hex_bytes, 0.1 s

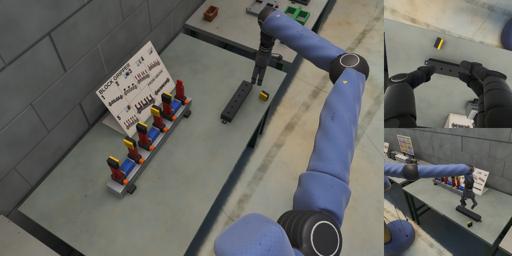R 341 1181 1147, 0 100 0, -35 0 -94, 53, tips 0 -39 176, 15 37 178, -15 37 178. Base. Camera 1379, 0 82 57, 100 0 0

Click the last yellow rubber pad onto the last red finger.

88E74E8F07F77FA96DA6C800800800800800800800800800800800800
